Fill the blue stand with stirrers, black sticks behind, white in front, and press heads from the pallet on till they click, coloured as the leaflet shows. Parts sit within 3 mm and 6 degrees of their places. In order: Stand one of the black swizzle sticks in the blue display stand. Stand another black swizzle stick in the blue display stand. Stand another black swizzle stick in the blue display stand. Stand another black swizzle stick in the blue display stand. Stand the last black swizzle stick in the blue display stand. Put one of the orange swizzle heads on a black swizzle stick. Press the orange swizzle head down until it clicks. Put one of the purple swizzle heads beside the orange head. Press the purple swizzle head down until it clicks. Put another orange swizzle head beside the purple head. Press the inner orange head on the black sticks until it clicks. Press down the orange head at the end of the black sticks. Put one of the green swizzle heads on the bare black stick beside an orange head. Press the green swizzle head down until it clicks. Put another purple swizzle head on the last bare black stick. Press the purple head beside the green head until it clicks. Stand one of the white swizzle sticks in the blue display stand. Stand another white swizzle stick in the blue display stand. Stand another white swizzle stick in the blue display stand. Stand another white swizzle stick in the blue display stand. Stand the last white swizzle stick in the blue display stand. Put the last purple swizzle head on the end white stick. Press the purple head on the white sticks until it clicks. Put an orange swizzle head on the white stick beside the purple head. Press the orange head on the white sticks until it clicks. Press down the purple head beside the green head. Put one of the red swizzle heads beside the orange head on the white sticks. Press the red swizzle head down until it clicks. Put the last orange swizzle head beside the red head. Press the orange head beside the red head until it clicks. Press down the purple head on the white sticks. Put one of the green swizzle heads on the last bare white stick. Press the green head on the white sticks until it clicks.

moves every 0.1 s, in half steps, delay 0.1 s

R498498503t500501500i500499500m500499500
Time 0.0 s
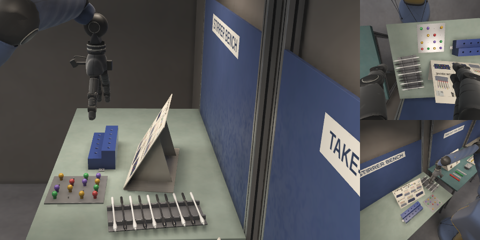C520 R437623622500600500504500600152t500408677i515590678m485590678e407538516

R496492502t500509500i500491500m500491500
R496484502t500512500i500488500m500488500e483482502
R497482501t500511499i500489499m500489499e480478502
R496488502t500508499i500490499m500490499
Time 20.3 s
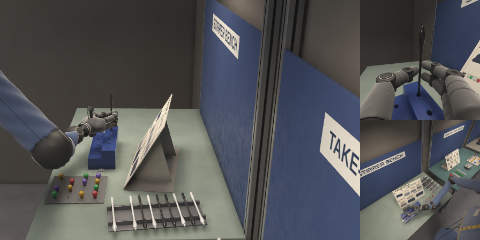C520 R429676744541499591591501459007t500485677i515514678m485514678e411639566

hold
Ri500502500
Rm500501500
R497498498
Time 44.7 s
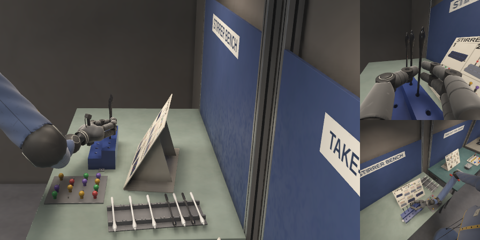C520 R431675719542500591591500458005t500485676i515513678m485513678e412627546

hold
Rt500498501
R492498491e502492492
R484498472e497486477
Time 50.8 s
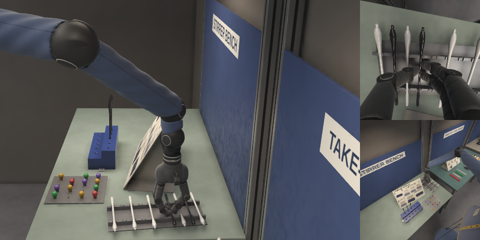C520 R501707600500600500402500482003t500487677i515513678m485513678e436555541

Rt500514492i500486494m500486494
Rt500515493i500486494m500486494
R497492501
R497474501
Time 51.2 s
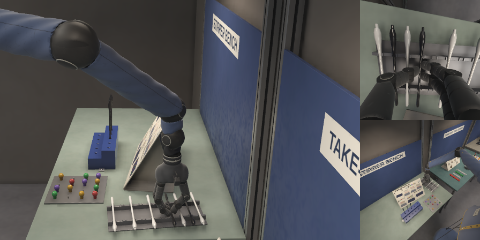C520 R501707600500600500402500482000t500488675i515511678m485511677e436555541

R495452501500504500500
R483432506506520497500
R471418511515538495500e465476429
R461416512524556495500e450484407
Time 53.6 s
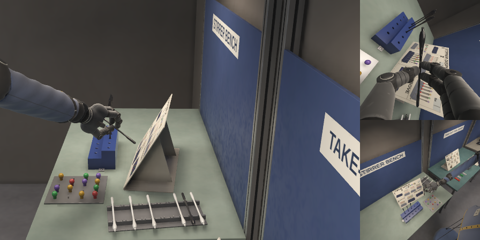C520 R441655663538544582561422514000t500488676i515511678m485511677e399569495

R455502587558528547500e542578556
R460504586558524547500e541586565
R463508585559520550500e535596571
R468510588559516550500
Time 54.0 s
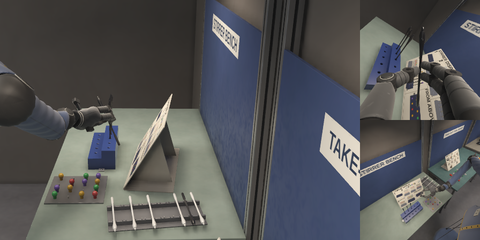C520 R433655680541523588584452474000t500488676i515511678m485511677e408586508

R477514588557512549500
R484516592551508543500
R491518592544506536500e518596589
R501516579528504523500e518568577
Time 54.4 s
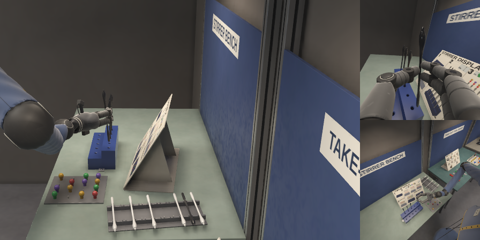C520 R431657699542504591591492458000t500488676i515511678m485511677e412607525

R506514559515502511500e514542556
R504508532505500503500
hold
hold
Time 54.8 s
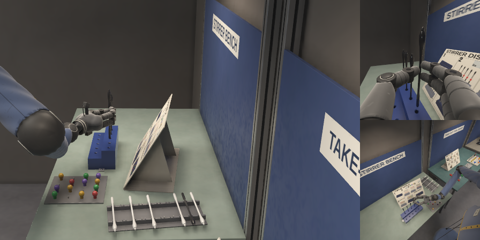C520 R432659706542500591591500458000t500488676i515511678m485511677e414613533

hold
hold
hold
R496500502
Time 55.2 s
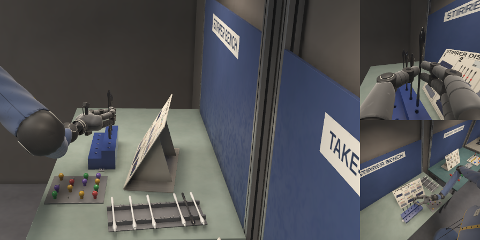C520 R432659706542500591591500458000t500488676i515511678m485511677e414613533

hold
hold
hold
R497510501
R497522501
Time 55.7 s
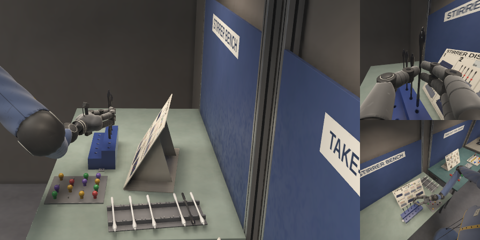C520 R432660706542500591591500458000t500488676i515511678m485511677e414613533

R497526501
R497522501
R497526501t500515493m500488496
R497532501e497514510
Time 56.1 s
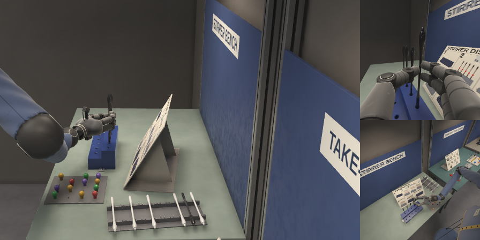C520 R432665706542500591591500458000t500488676i515511678m485511677e413616534

R497538501e498516512
R499536502e496518511
R496532502e493516508
R496518502e494510506
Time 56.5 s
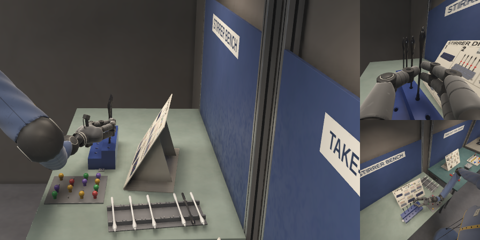C520 R432674706542500591591500458000t500488676i515511678m485511678e412620537

R497508501e496504502
Re498502499
hold
R497500501
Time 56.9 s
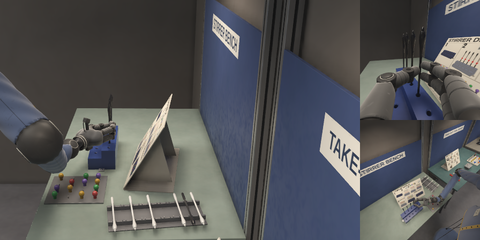C520 R432675707542500591591500458000t500488676i515511678m485511678e412621537

R497500501500500500500t500511495i500491496m500491496
Rt500504499i500497499m500497499
Rt500499500i500501500m500501500
Rt500498500i500502500m500502500
Rt500497500i500503500m500503500
Rt500496500i500504500m500504500
Rt500495500i500504500m500505500
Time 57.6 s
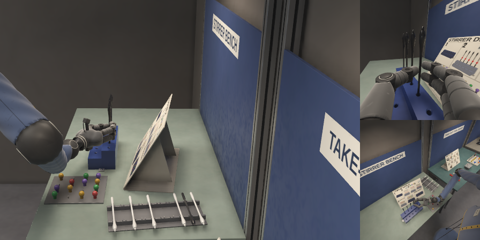C520 R432676707542500591591500458006t500485676i515514678m485514678e412621537

Rt500497500i500503500
Ri500502500
hold
R497498498t500499500
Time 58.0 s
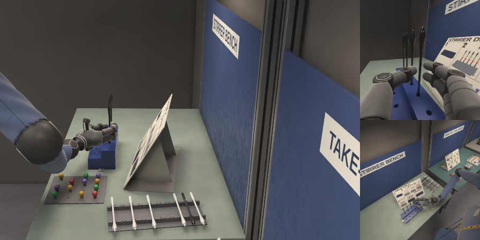C520 R432676707542500591591500458014t500481676i515517678m485518678e412621537

R489498482
R482496460498500496500t500502500i500497500m500497500
R483492433486500485500t500504499i500497499m500496499e490456441
R490488416472498472500t500502500i500498500m500498500e494428425
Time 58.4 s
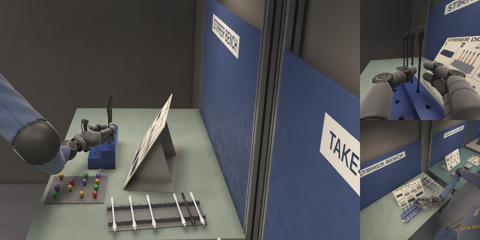C520 R430676701542501591591497458012t500482676i515516678m485517678e409617530

R503484410457496462500t500504499i500497499m500496499e495406416
R513484413448492454500t500508497i500493498m500493497e493396415
R522482418442486448500t500501500i500499500m500498500e491386419
R529482422442482448500t500497502i500502501m500503501e485388425
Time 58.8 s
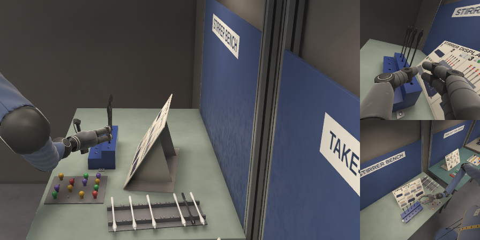C520 R431673682542517589585459467001t500488674i515511677m485511676e408597513

R534482420442478448500e480390431
R539482419444476449500
R546482420444472452500t500499500
R550482420445470455500
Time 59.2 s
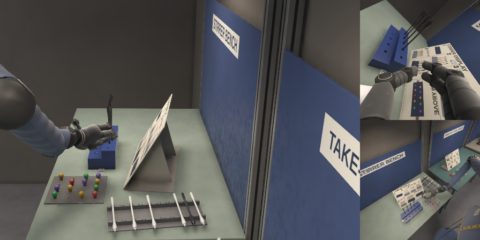C520 R439671665540537584565424503008t500484677i515514678m485515678e403577500

R557484420444466457500
R561486422445462459500e472432464
R567486423447460460500e482438476
R570488425448458461500
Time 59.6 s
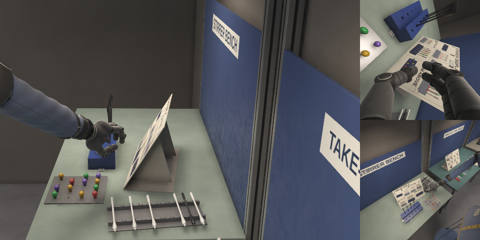C520 R451669648535556575533418546009t500483677i515515678m485515678e397563492

R574490427447454463500
R574494432450452467500
R577496434449450468500
R577502438451448472500e535470527
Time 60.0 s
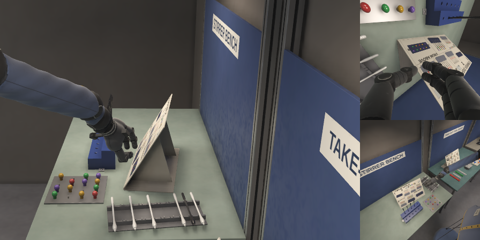C520 R466669632529572563492436577009t500483677i515515678m485515678e397557491

R581504443450444474500
R581508447454442476500
R579512451455438479500
R577516454455436481500
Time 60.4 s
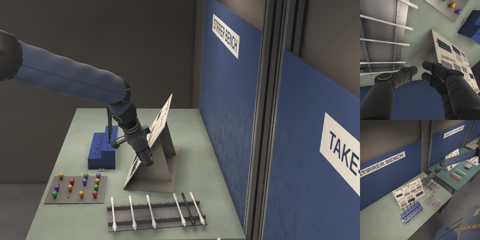C520 R482671619521585548449468580009t500483677i515515678m485515678e406551500

R575520462456436484500e575470582
R574524467457434487500e582466595
R570530473459432491500
R566536478462430494500
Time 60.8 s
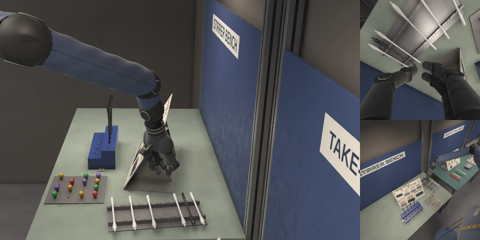C520 R498677610513595529415495552009t500483677i515515678m485515678e421545516

R562542480463430497500
R560544484465430501500e573512622
R552554490470436504500e566528623
R542566494475446504500
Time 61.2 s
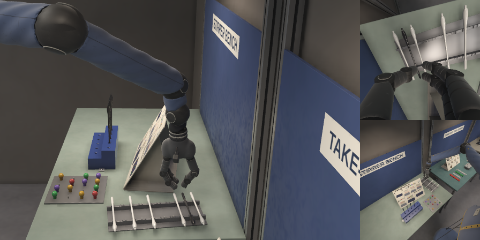C520 R511687604503599510400503505009t500483677i515515678m485515678e435547539

R529562498483466502500e538550586
R513550501490482501500e517554551
R503528499
R499506502
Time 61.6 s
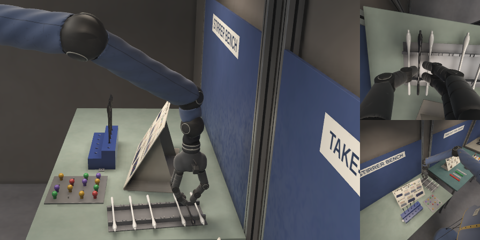C520 R516699603499600501402499482009t500483677i515515678m485515678e440554550

R496498502499500497500
hold
hold
hold
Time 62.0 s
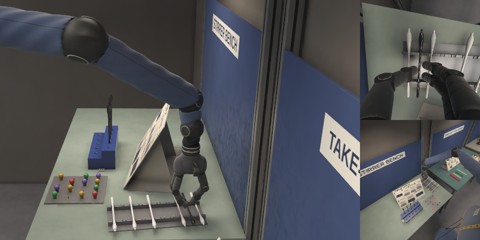C520 R516700604500600500402500482009t500483677i515515678m485515678e440554550

hold
R498494499
R498494496
hold
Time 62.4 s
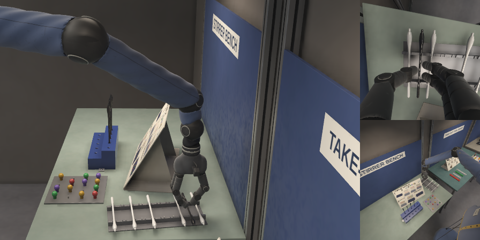C520 R516699603500600500402500482009t500483677i515515678m485515678e440554550

hold
hold
R498510503
R498524503
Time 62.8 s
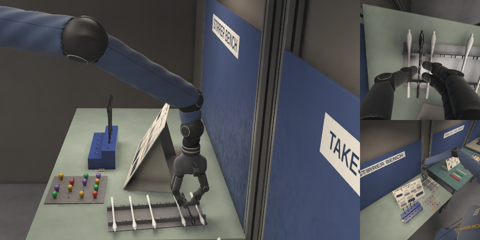C520 R516700603500600500402500482009t500483677i515515678m485515678e440555550

R499530502
R500524500
R497514501
R495506501
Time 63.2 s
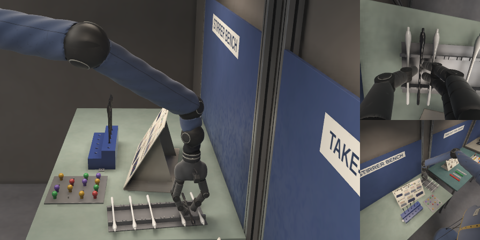C520 R517706603500600500402500482009t500483677i515515678m485515678e440558552

hold
Rt500504500i500496500m500496500
R497498501t500505500
Rt500505500i500495500m500496500
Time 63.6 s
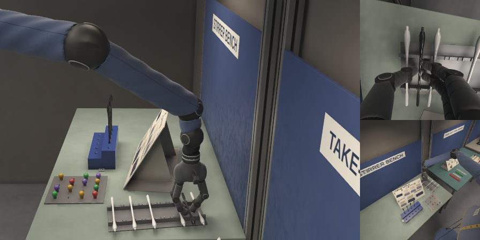C520 R516707603500600500402500482004t500486677i515512678m485513678e440559552

Rt500501500i500499500m500499500
Rt500506497i500495498m500495498
Rt500512494i500490496m500490496
R497494501t500517492i500487494m500487494
R496476502
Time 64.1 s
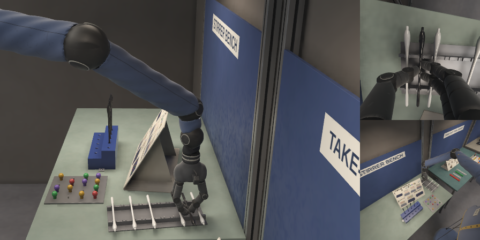C520 R516707603500600500402500482001t500488676i515511678m485511678e440559552

R494452503501504498500i500487494m500487494
R483430506506520497500m500487495
R470422508516540496500
R458424513524556495500e456486403
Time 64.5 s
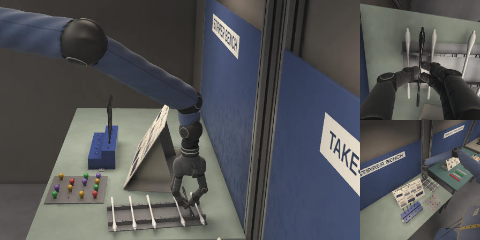C520 R515697604502600503400503491000t500488676i515511678m485511678e436553541

R450432515530566496500e446500393
R449440521532570500500e439508398
R445448524535572504500e435516400
R439450530538570506500e435516408
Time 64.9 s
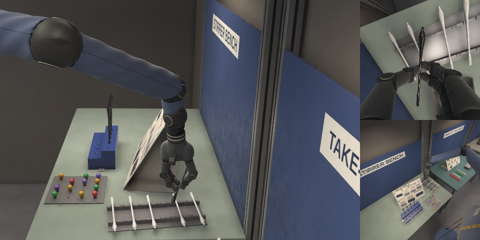C520 R505683608510597521408502538000t500488676i515511678m485511678e424553520

R434454531539568508500
R432450535541566512500
R425458538543564518500
R423458541545562519500
